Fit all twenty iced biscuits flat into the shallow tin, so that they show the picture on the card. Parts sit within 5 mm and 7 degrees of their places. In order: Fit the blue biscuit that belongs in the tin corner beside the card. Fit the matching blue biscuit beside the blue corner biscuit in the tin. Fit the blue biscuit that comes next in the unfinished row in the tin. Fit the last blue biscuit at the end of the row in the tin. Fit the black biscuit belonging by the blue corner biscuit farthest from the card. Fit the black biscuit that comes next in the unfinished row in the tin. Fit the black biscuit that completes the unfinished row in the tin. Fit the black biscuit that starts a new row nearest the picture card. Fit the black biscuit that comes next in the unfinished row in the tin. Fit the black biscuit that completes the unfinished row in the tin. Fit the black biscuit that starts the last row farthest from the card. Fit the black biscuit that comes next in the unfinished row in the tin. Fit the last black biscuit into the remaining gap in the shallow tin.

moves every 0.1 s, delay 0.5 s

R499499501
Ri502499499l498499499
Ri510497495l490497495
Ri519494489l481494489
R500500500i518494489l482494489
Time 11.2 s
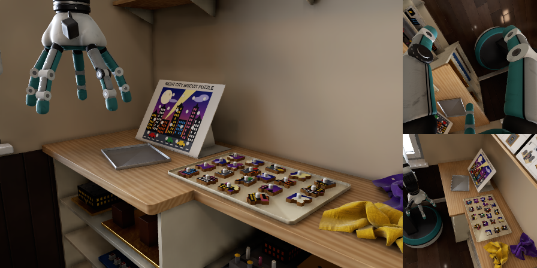C513 R445519400500600500419500559158t500410647i585472647m553573647r447573647l415472647e378385430

Ri516495489l484495489
Ri512496491l488496491
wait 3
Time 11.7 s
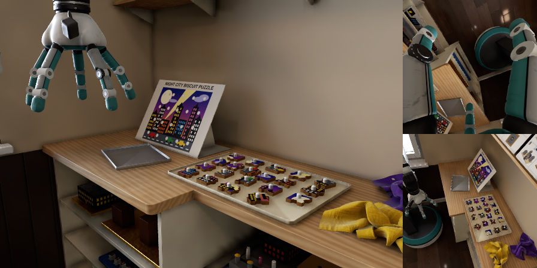C513 R445519400500600500419500559158t500410647i601467638m553573647r447573647l399467638e378385430

R499498500
Re497502501
Re495505503
Re493508504
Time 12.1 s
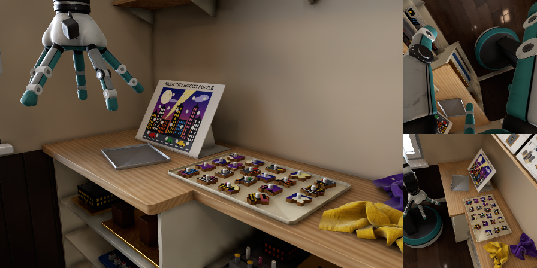C513 R445519400500600500419500559158t500410647i613463629m553573647r447573647l387463629e379385430

Re491510504
Re490512505
Re489513505
Re489515505
Re489515505
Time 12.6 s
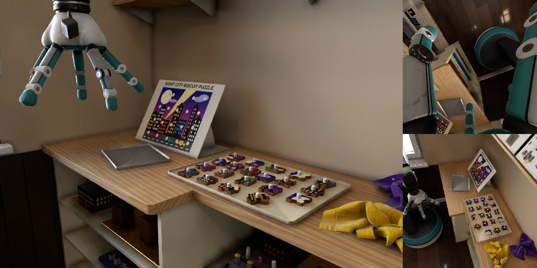C513 R445519400500600500419500559158t500410647i613463629m553573647r447573647l387463629e377387431

Re490515505
R500499501e491515505
Re492514504
Re493512503
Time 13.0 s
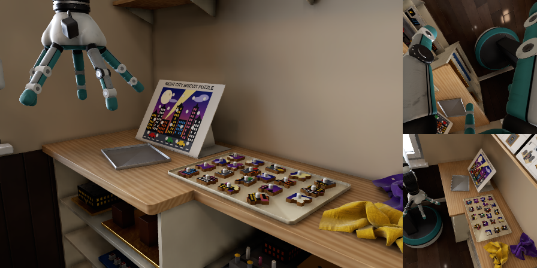C513 R445519400500600500419500559158t500410647i613463629m553573647r447573647l387463629e372393433

R499500500e495509502
R499501500e497506501
hold
hold
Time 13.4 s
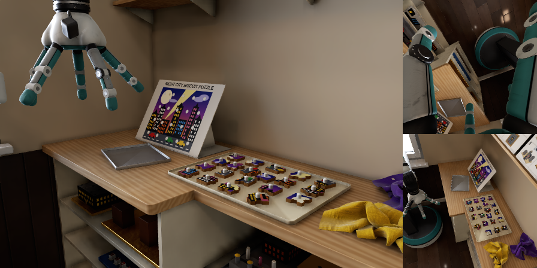C513 R445519400500600500419500559158t500410647i613463629m553573647r447573647l387463629e368399435

hold
B501497499
B503489495
R501500500 B505479491
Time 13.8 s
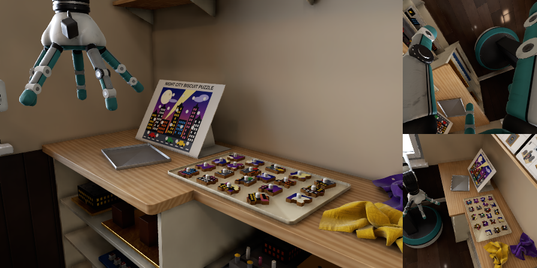C513 R444519400500600500419500559158t500410647i613463629m553573647r447573647l387463629e366402436

B508469487
B511460484
B512453481
B513447478
B515441475
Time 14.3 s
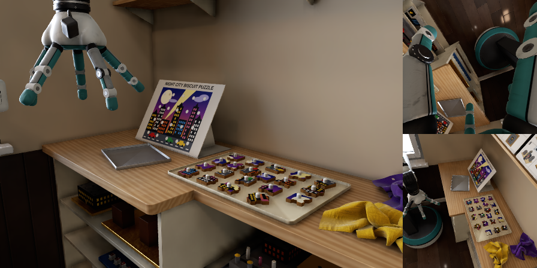C513 R446519398500600500420500560158t500410647i613463629m553573647r447573647l387463629e371402433

B516437474
B516435473
B515435473
B515436473
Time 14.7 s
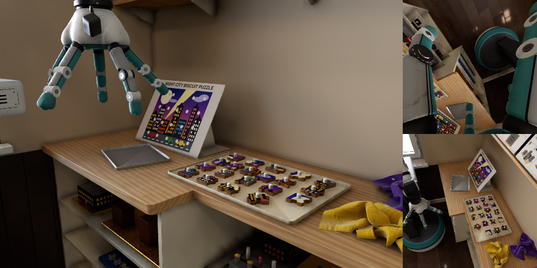C513 R463519385500600500423500564158t500410647i613463629m553573647r447573647l387463629e390402423

B515439474
B514443476
B513449479
B512455481
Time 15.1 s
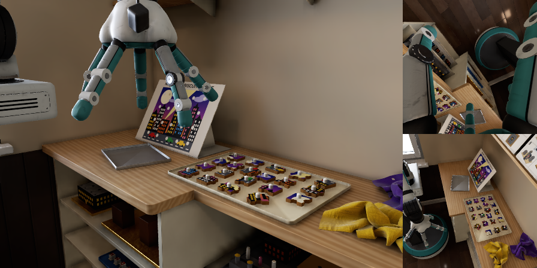C513 R485519363500600500428500570158t500410647i613463629m553573647r447573647l387463629e415402407

B510463484
B507472488
B504482493
B502492497
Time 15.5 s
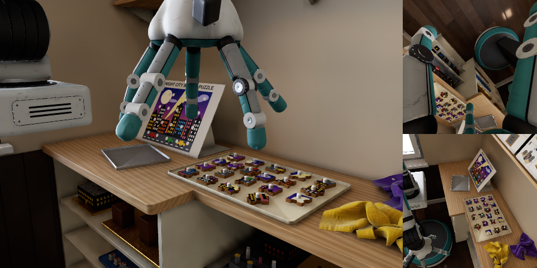C513 R506519338500600500435500576158t500410647i613463629m553573647r447573647l387463629e437402391

hold
hold
hold
hold
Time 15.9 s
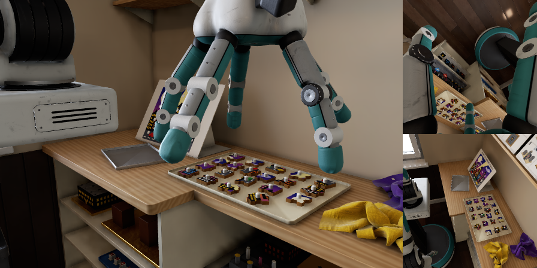C513 R514519328500600500437500578158t500410647i613463629m553573647r447573647l387463629e447402383

hold
hold
hold
R500501502t500501500m499499500r501499500
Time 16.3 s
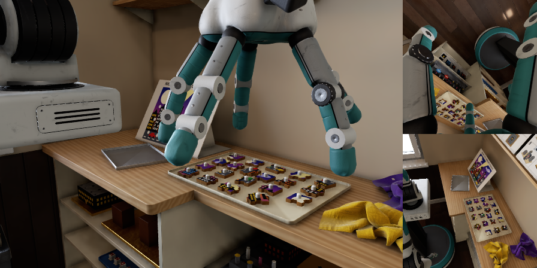C513 R514519327500600500438500578158t500410647i613463629m553573647r447573647l387463629e448402382

R502503506500501500500t500505500m497496500r503496500
R506507515500503500500t500508500m495494500r505494500
R511510524500505500500t500510500m495493500r505493500
R516513534500507500500t500510500m494492500r506492500
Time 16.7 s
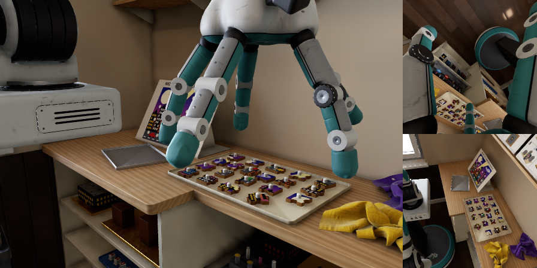C513 R514519327500600500438500578158t500410647i613463629m553573647r447573647l387463629e448402382

R519516542500509500500t500508500m494492500r506492500
R519519547500510500500t500506500m494491500r506491500
R519520548500509500500t500505500m494491500r506491500
R519523547500509499500t500506500m494491500r506491500
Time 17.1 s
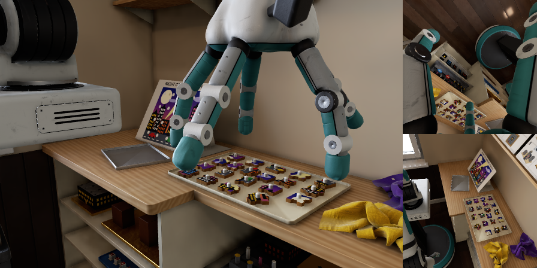C513 R518523335500600500442500582145t500420647i613463629m547565647r453565647l387463629e449402383

R521525547501510499500t500507500m494491500r506491500
R521526548501510499500t500507500m493491500r507491500
R521526549501509499500t500508500m493491500r507491500
R521527549501509500500t500508500m493491500r507491500
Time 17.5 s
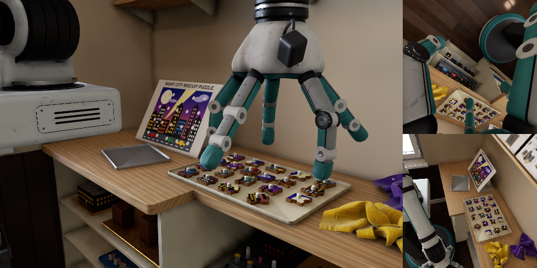C513 R525530353499600499453500588124t500428647i613463629m541556647r459556647l387463629e454403386

R522527548500510500500t500508500m493491500r507491500
R522527548500510499500t500508500m493491500r507491500
R521527549501510499500t500509500m493490500r507490500
R521528549501510499500t500510500m493490500r507490500
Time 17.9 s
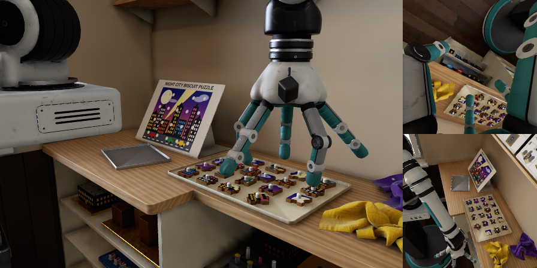C513 R534542374500600499466500594101t500437647i613463629m533545647r467545647l387463629e465407390

R520529548501509499500t500511500m493490500r507490500
R520527547501509499500t500511500m493490500r507490500
R520525547501510499500t500511499m493490499r507490499
R521522547501510499500t500511499
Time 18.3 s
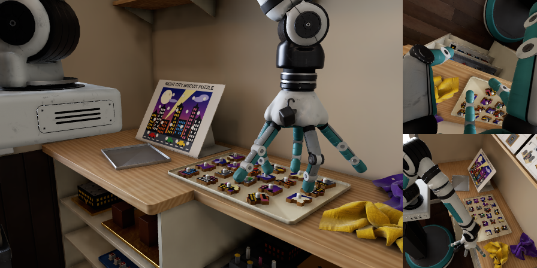C513 R544554396499600499481501598076t500447647i613463629m525534647r475534647l387463629e478414398

R522520547500509499500t500511500m496495500r504495500
R521518545500509500500t500511500m497496500r503496500
R520516542501509500500t500511500
R517513536501508499500t500502499m498497499r502497499
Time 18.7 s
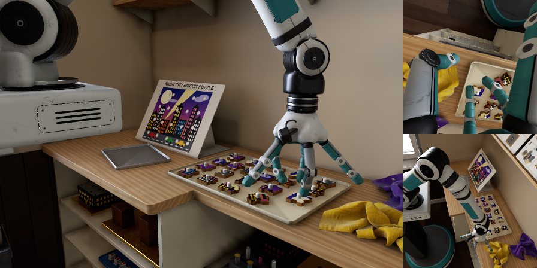C513 R553567417499600499496501600048t500461647i613463629m517523647r483523647l387463629e490424408

R512511528501506499500t500504498i498501502m496495498r504495498l502501502
R507507517501503499500t500502500i500500499m499500500r501500500l500500499
R503504507t500501500i500500499m500499500r500499500l500500499
R501501502500501500500t500504498i498501502m498497498r502497498l502501502
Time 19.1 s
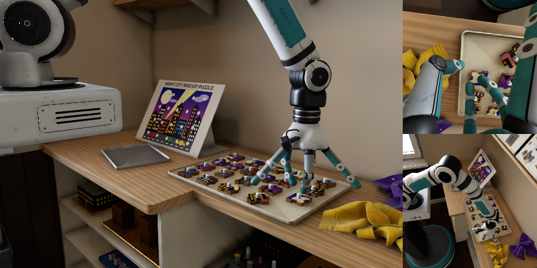C513 R563576439499600499512501599028t500476646i613463629m512517647r488517647l387463629e498436419

R500500500500501500500t500501501i501500499m502502501r498502501l499500499
Rt500499501i501500500m501501500r499501500l499500500
Rt500502499i498500502m499499499r501499499l502500502
Rt500501501i501500499m501502501r499502501l499500499
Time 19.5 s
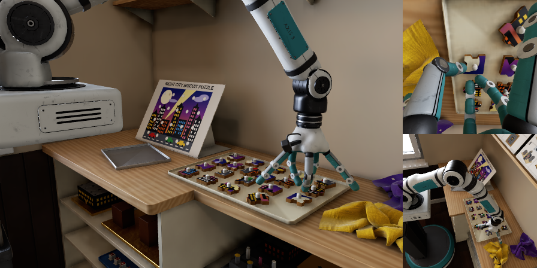C513 R566579446500600500516500599024t500478646i612464629m511515646r489515646l388464629e500441423

Rt500501501m501502501r499502501
R498498499
hold
hold
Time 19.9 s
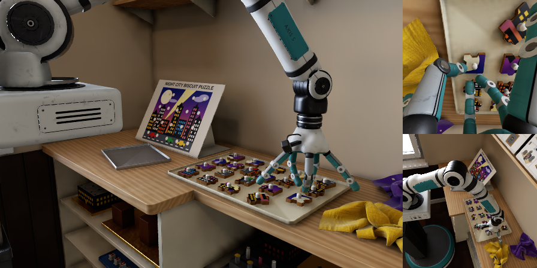C513 R566579446500600500517500599023t500479646i612464630m511515646r489515646l388464630e500442424

hold
R498501500
R497503500
R495506500500499500500
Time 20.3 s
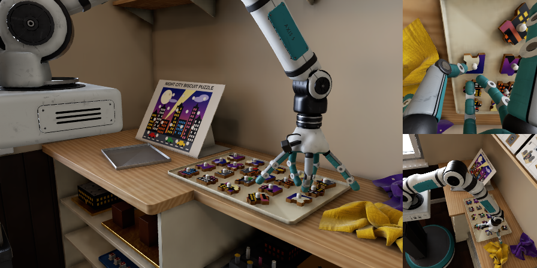C513 R566579446500600500517500599025t500480647i613464629m512516646r488516646l387464629e500441423

R494508501t500502500m499499500r501499500
R495510501t500503499i499500501m499498499r501498499l501500501
R496510501t500506497i497501503m497496498r503496498l503501503
R498507500t500502500i500499500m499498500r501498500l500499500
R500504500t500503501i501499499m498497501r502497501l499499499
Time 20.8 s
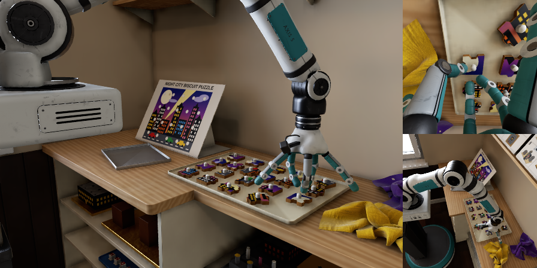C513 R564581446500600500516500599025t500480647i613464629m512516646r488516646l387464629e500442424

hold
Rt500504500m498497500r502497500
Rt500504500m497496500r503496500
R499498499t500503498i499501501m498497498r502497498l501501501
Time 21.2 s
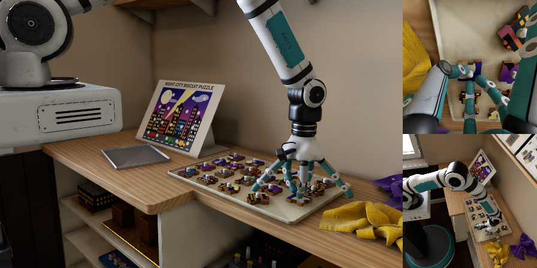C513 R563585447500600500516501599017t500484645i612464630m510514645r490514645l388464630e501444425

R499495499t500507496i495502505m496494496r504494496l505502505
R499490500t500511493i494502505m494492494r506492494l506502505
R497484501t500510494i494502505l506502505
R493480505i494502505l506502505
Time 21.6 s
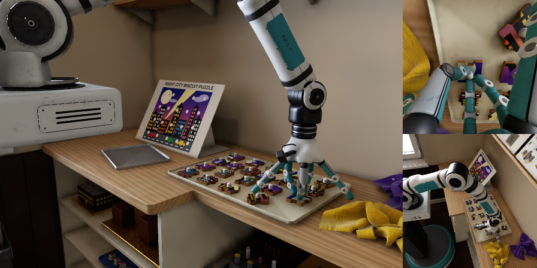C513 R563585447500600500516500599011t500487646i613463629m508511647r492511647l387463629e502445425

R485479513i494502505l506502505
R477481523500501500500i494502505l506502505
R467488535500502500500i494502504l506502504
R459496543500503500500
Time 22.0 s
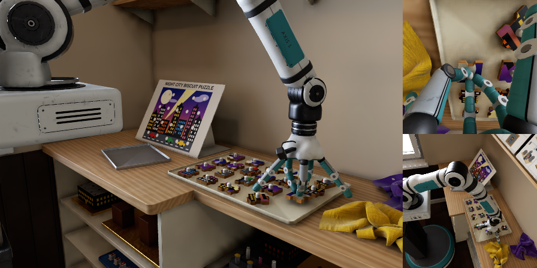C513 R563582447500600500516500599008t500489645i607465634m507510646r493510646l393465634e500442425

R456499547500503500500
R455499548500503501500i496501502l504501502
R455499548501503501500i495502503l505502503
R456498548501503500500
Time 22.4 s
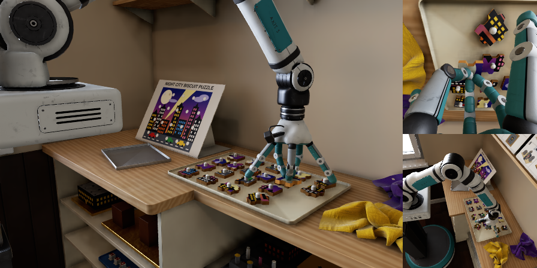C513 R551574459500600500518500598007t500489645i599468640m507510646r493510646l401468640e493434429

R455498548i496501502l504501502
R454499548501502501500
R455500548501503501500
R456500548500503500500i498501501l502501501
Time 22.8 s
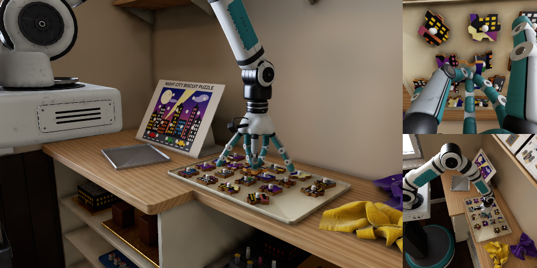C513 R533574478500600499522501597007t500489645i596469642m507510646r493510646l404469642e483431440

R456500547500503500500
R455499547501503501500
R454499547501503501500
R455498547501502500500
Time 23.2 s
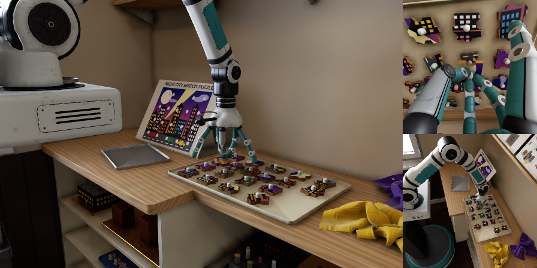C513 R513574500500600500526500597007t500489645i592470644m507510646r493510646l408470644e473431452

R456499547501502500500
R457500547501503501500
R456500547501503501500
R455499547501503500500t500508495i498500500r507494495l502500500
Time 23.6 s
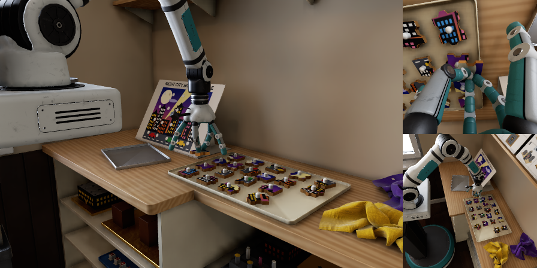C513 R493575521500600499531501595007t500489645i591471645m507510646r493510646l409471645e462435462

R454498547501503500500
R453497548501502501500
R455498547500502501500
R458499544500503500500
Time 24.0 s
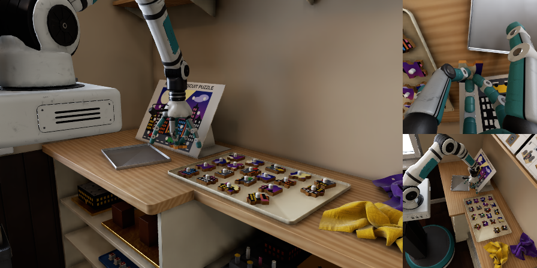C513 R471575545500600499535501594007t500489645i590471645m507510646r493510646l410471645e451442472

R465503536
R472508527502501500500
R483511515501501501500
R492512506
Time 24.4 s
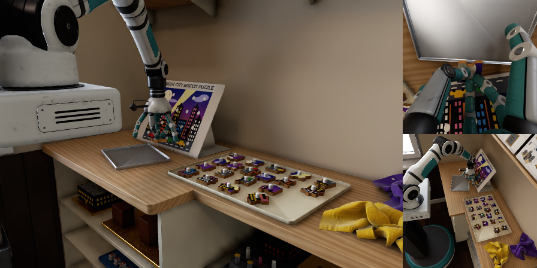C513 R453574564500600499538501592007t500489645i588471645m507510646r493510646l412471645e440454480

R498511501
R499507499
R499503498501500500500
R500500499
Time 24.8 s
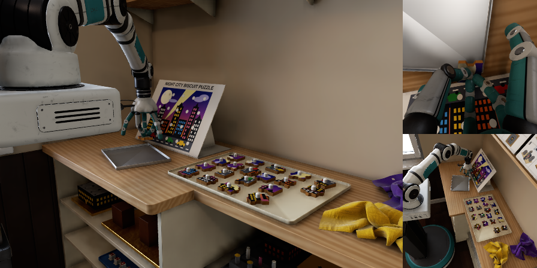C513 R440578576500600499541501591007t500489645i589471645m507510646r493510646l412471645e434468485

hold
hold
hold
hold
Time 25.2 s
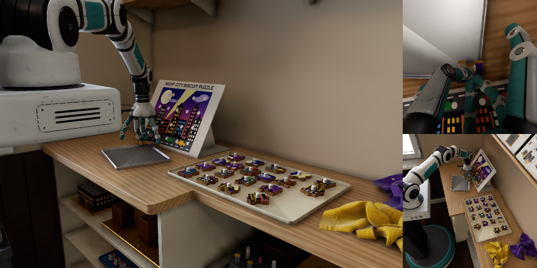C513 R439582577499600499541501591007t500489645i588471645m507510646r493510646l411471645e434472486

R500498498t500508496m493493495r506493495
R500498497
hold
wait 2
R501499498500499500500
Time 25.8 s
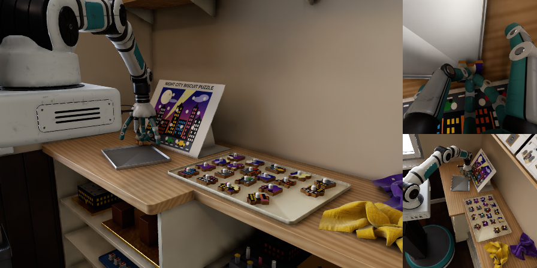C513 R439582577499600500541501591007t500489645i588471645m507510646r493510646l412471645e434472486

R503500497500497500500
R503501497500497500500
R501501498
R500501498
R500502498
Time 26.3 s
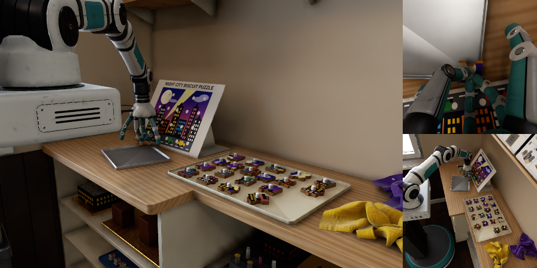C513 R440582577499600500540501591007t500489645i588471645m507510646r493510646l412471645e434471486

R500503499
R501504500
R501504499
hold
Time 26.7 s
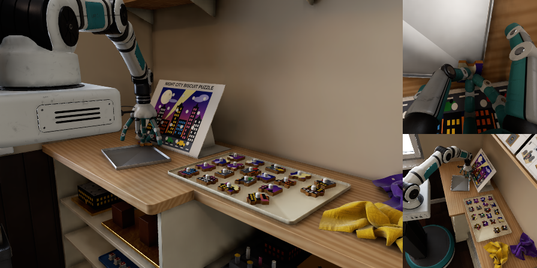C513 R440583576499600499538501593007t500489645i588471645m507510646r493510646l411471645e434472486

hold
R500499499m494494495r505494495
R500500499t500503498m497497498r502497498
Rt500499500m500501500r500501500
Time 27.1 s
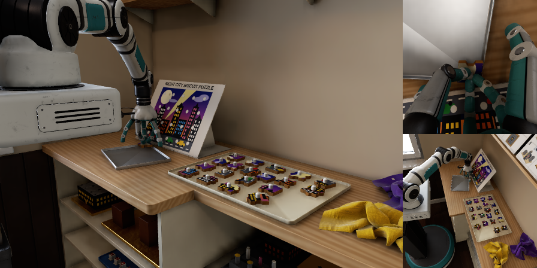C513 R441585576499600499538501593007t500489645i588471645m507510646r493510646l411471645e435474486

R500499498
Rm500501500r500501500
Rt500499500m500501500r499501500
R499494499t500498500i503499499m501502500r498502500l497499499
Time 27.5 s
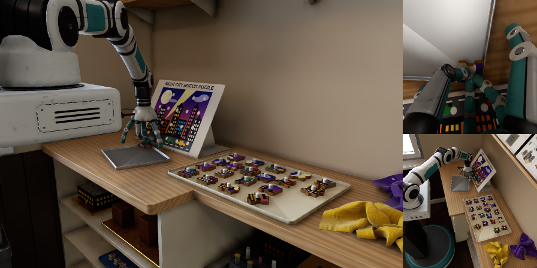C513 R441586576499600499538501593008t500489646i588471645m507510646r493510645l411471645e435474486

R500489498t500493500i507498497m504505500r496505500l493498497
R501483495i515495492l485495492
R505479491i516495490r498504501l484495490
R513477482501501500500t500498501i513496491r499502501l487496491
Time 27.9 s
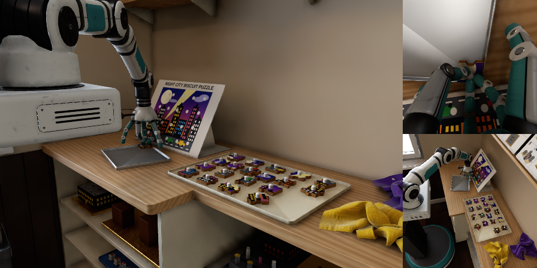C513 R441586576499600499538501593011t500487646i588471645m508511646r492511646l411471645e435474486

R522481470500503500500i510497492l490497492
R532487460500504500500l493498494
R541493454500504500500i504499496
R546497452499504500500
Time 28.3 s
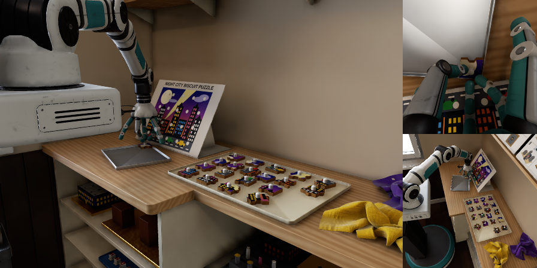C513 R442579575500600500538500593023t500481646i602467638m511515646r489515646l398467638e435467485

R549499454499505500500
R552500457500505499500
R555499459500504499500i501500499
R555499462499504500500
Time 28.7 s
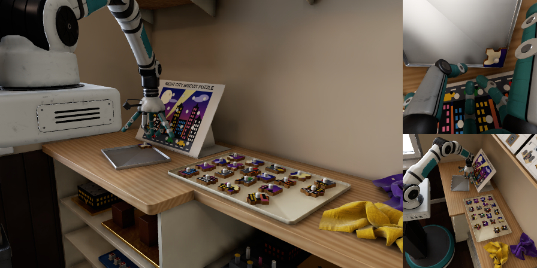C513 R455574559499600501543500590024t500480647i611464631m512516646r488516647l388464630e442449478

R555499466499505500500
R558498471500505499500
R560498474500505499500
R562499477500505500500
